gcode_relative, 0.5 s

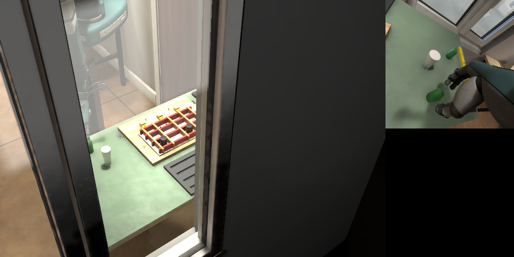R 210 -320 81, -6 8 -99, 42 -90 -10, 46, tips 15 16 124, 24 77 126, 6 77 125. Base. Camera 1104 -1374 1257, -29 69 -66, 92 39 1

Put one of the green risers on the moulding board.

G91 G1 X3.7 Y-8.5 Z-23.6
